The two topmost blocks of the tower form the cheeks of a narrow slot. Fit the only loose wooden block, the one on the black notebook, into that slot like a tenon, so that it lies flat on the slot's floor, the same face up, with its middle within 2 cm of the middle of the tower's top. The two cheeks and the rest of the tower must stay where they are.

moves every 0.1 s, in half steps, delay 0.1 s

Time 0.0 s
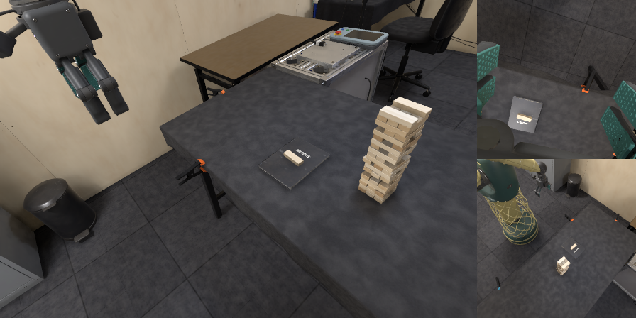C543 R434546342500600500436500577112e465425245

hold
R510504508500504498500e508508509
R526512519497510495500e517520523
R548524533494520489500e503520542
R565536546492532483500
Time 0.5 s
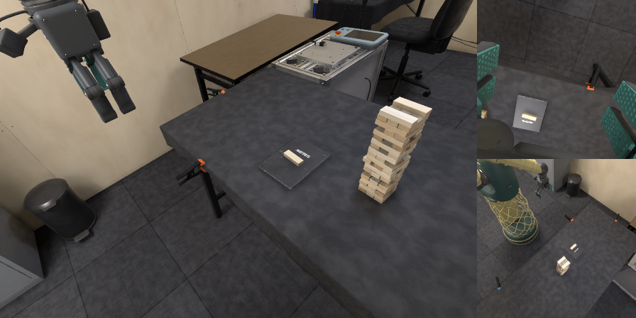C543 R440549345504600497442504581112e467428249

R575546556495544476500
R586552560498554472497e430514588
R591556563502558471500e451530588
R586558562507560472500e472544583
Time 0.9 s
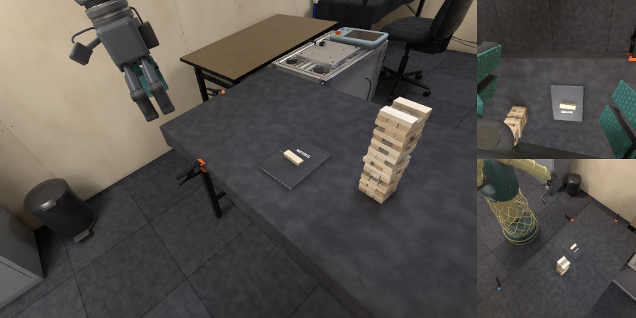C543 R458560358519598490478514596109e457433267

R585562558513560473500e499554574
R583564554517560472500e508558568
R576564552521560475500e505558564
R572564551524558477503e507558556
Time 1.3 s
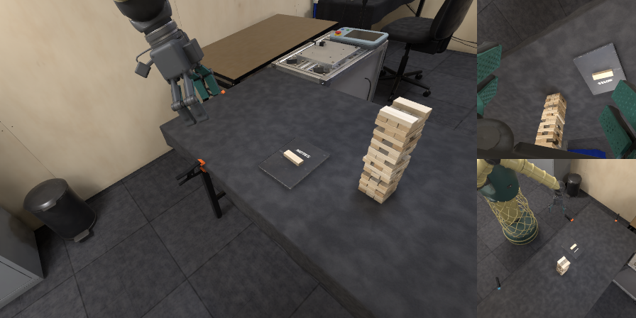C543 R475574370532594488525504597109e459445282

R567562549528556478500e520560547
R565562550530556479495e523560542
R565560548535556483500e520558539
R563562546538556486493e527560531
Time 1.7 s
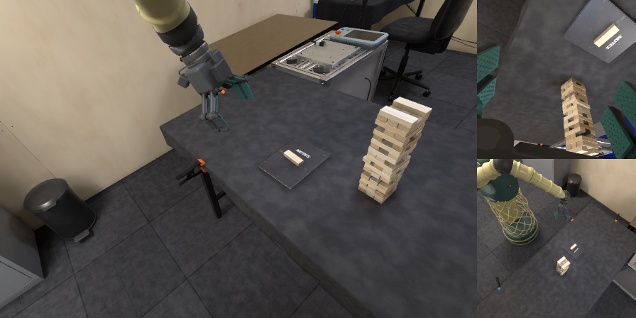C543 R490587381541591492561479576106e464459292

R558560543538554488500e539564523
R559560541539552490500e533562522
R557560541542552494500e521556522
R551560541544552495500e528556515
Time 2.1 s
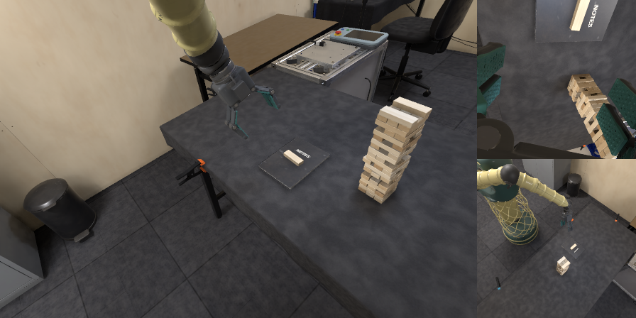C543 R503600390545589500583459537104e470473297

R547558539544552497500
R548556537545550501503
R546554537546550503500e519550512
R546554535546550505496e528556507
